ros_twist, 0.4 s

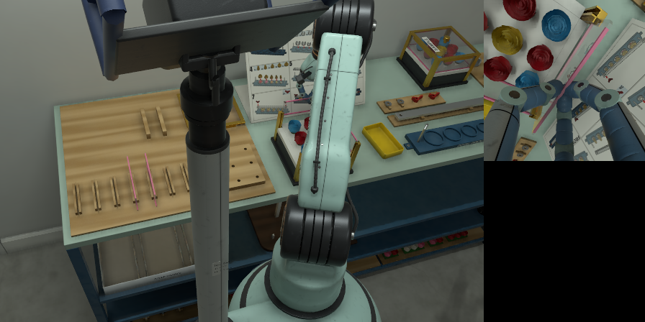R 487 -256 164, 2 4 -100, 100 -1 2, 0, tips 0 -10 146, 5 3 146, -5 3 145. Base. Camera -389 317 1030, 60 -26 -75, -32 -94 7

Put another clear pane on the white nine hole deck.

twist: {linear: {x: 0.000, y: 0.001, z: -0.024}, angular: {x: -0.04, y: -0.01, z: 0.00}}
gripper: {position: 0.020}
thumb: {thumb_x: 0.000, thumb_y: 0.000, thumb_z: 0.000}
index: {index_x: 0.000, index_y: 0.000, index_z: 0.000}
middle: {middle_x: 0.000, middle_y: 0.000, middle_z: 0.000}
cmd_vel: {linear: {x: 0.000, y: 0.000}, angular: {z: 0.000}}
